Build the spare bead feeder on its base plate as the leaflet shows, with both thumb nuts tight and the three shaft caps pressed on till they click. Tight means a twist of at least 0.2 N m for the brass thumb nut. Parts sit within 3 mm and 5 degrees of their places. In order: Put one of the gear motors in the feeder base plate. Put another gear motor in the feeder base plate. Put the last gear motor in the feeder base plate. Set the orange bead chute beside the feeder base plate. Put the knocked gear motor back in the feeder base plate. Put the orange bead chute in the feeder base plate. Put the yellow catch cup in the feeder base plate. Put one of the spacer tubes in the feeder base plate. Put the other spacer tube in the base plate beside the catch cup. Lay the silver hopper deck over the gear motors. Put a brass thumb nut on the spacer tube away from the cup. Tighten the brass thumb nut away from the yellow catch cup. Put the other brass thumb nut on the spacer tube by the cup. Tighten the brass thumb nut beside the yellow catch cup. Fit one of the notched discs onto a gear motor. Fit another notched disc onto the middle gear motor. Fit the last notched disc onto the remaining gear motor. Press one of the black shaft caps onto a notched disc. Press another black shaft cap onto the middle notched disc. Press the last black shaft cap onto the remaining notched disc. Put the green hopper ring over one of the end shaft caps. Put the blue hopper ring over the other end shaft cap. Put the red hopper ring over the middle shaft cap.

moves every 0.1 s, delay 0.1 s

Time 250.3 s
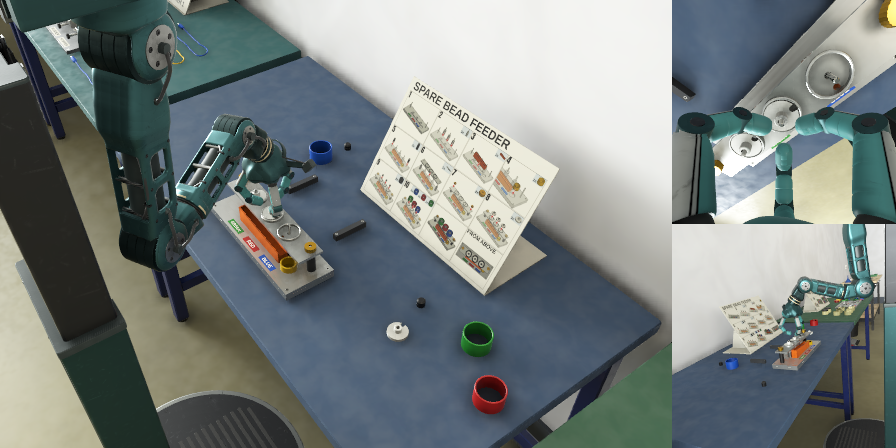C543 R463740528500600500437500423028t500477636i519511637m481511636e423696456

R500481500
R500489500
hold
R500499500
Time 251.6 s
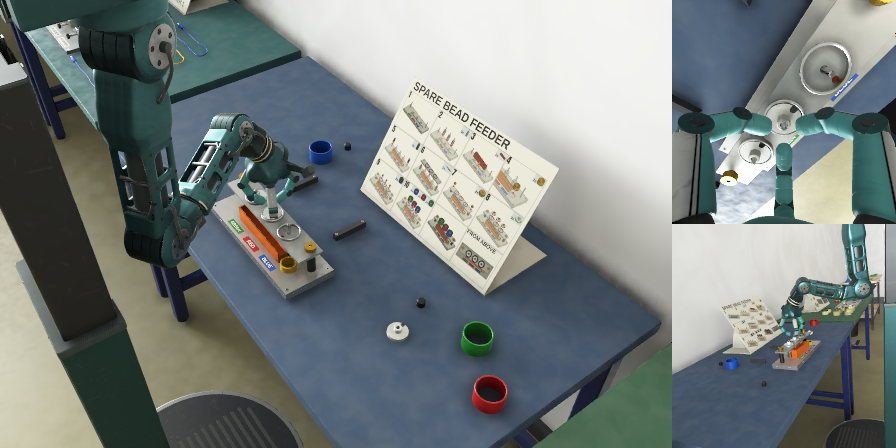C543 R464744529500600500422499437028t500477636i519511637m481511636e425696458

R500510500500506499500
R500506500500503500500
hold
hold
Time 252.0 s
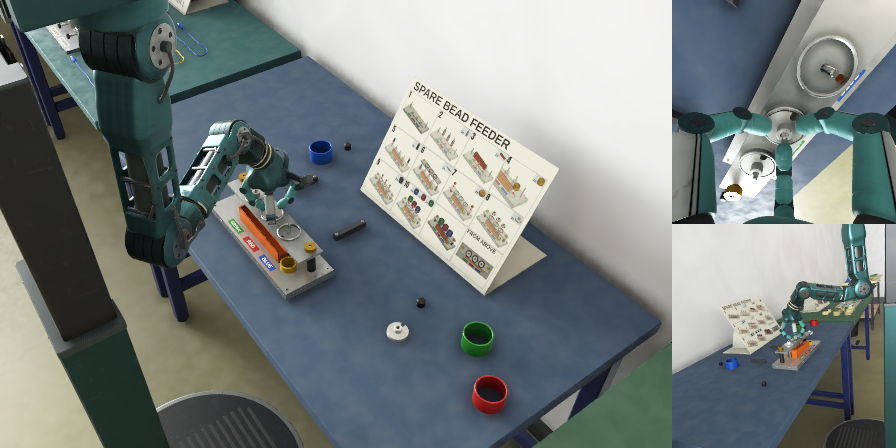C543 R464748529500600500418500443028t500477636i519511637m481511636e425696458

hold
Rt500505501i495497500m504498500
hold
Rt500505500m504498500
Rt500504500i495497500m504497500
Rt500504500i495497500m504498500
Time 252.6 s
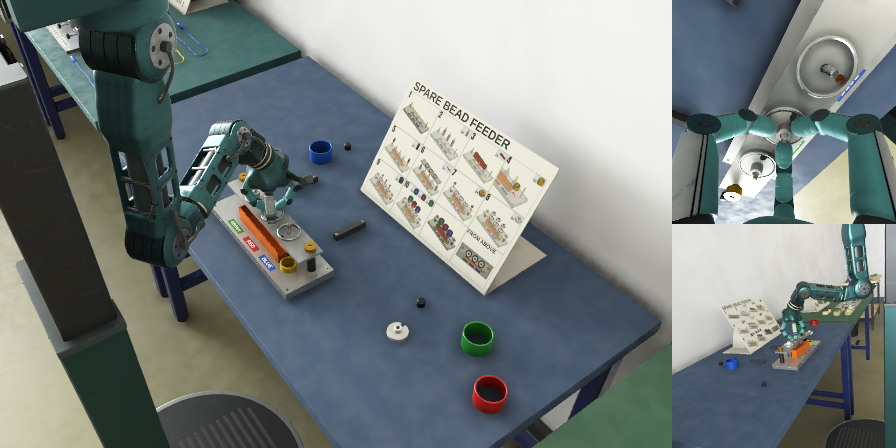C543 R464748529500600500418500443019t500482637i515509637m484509636e425696458

Rt500504500i495497500m504497500
Rt500499500i500500499m504497500
Rt500501499i497498498m502499499
Rt500504497i494496495m504498496
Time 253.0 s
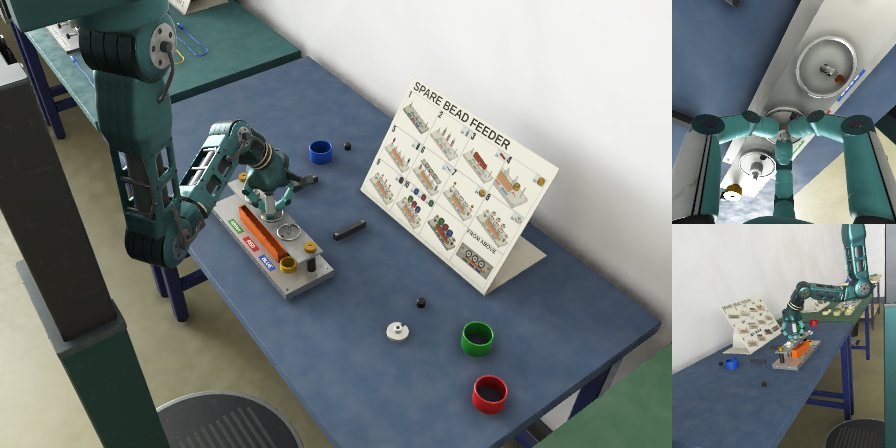C543 R464748529500600500418500443013t500484637i513507637m488507637e425696458

Rt500506496i492495494m505497495
Rt500505497i493496495
hold
Rt500504498
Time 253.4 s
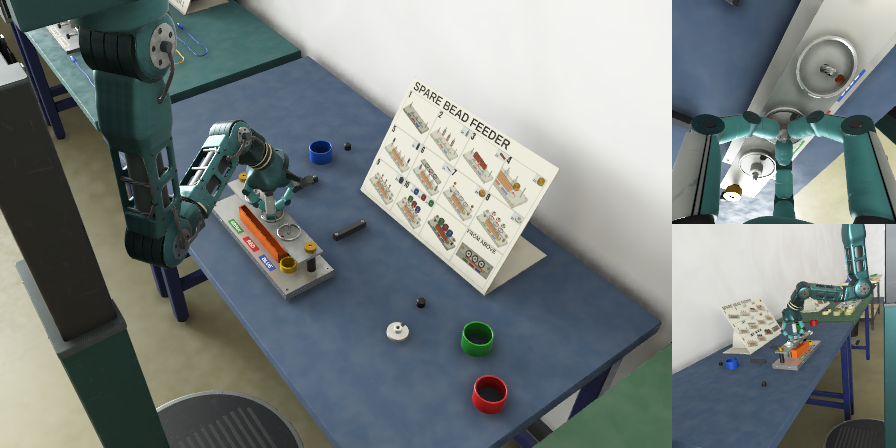C543 R464748529500600500418500443011t500486636i512507636m488507636e425696458

hold
hold
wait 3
R500500500500498500500
R500500500500495500500
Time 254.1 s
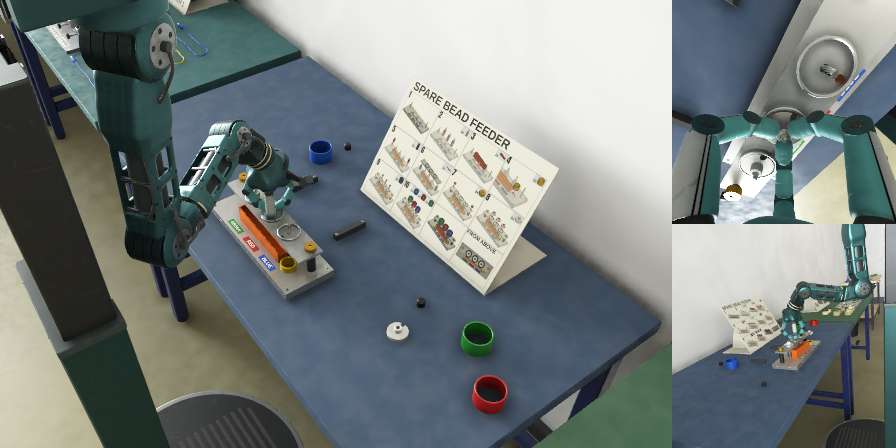C543 R464748529500600500418500443011t500486636i512507637m488507636e425696458

R500500501500494500500
hold
hold
Rt500503498i495496497m504498497
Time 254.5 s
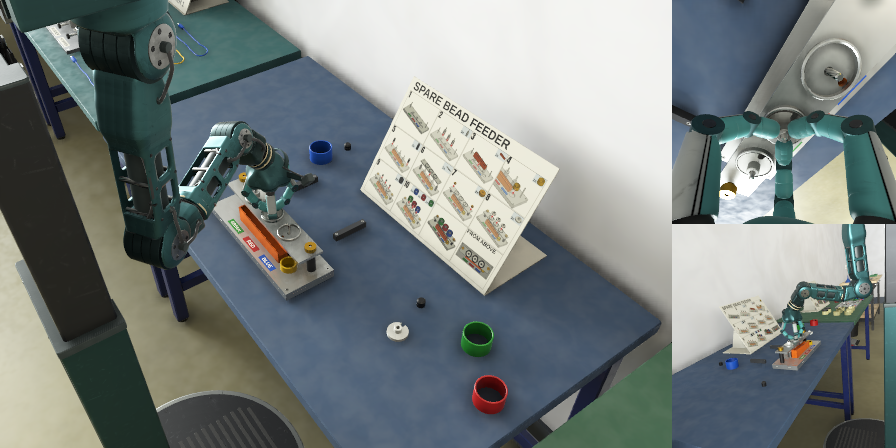C543 R464748529500600500422500438011t500486636i512507637m488507636e425696457

Rt500501499i498499499m501499499
Rt500499500i501500500m499500500
R500500500t500499500m499501500
Rt500498500i501501500m498501500
Rt500497500i502501500m498501500
